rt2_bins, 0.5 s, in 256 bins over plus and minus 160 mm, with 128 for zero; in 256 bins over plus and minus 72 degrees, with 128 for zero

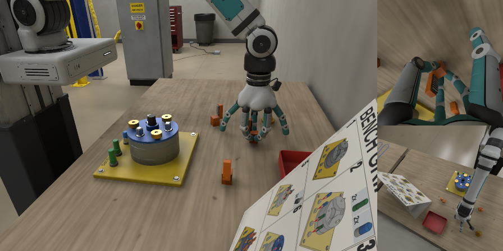R 670 -43 31, 1 -1 -100, 0 -100 1, 18, tips 0 -19 145, 89 -29 145, 9 13 145, -10 13 145, -89 -29 145. Base. Camera 626 -697 392, -19 87 -46, 98 20 -4

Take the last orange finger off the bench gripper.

0 128 128 124 128 128 128 250 128 123 134 128 128 128 127 135 134 128 135 133 128 128 128 128 128 128
